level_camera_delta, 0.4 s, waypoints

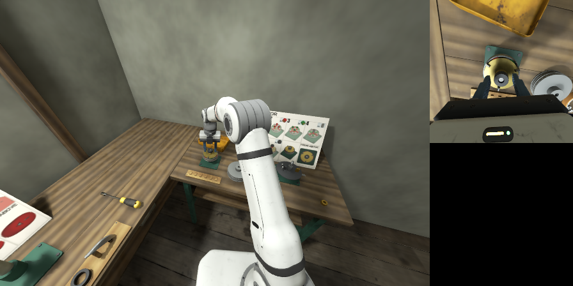R -27 562 626, -1 100 -1, 100 1 -3, 48. Base. Camera 662, 0 63 77, 100 0 0

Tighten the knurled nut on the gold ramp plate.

R500500500500442500500 B500500500
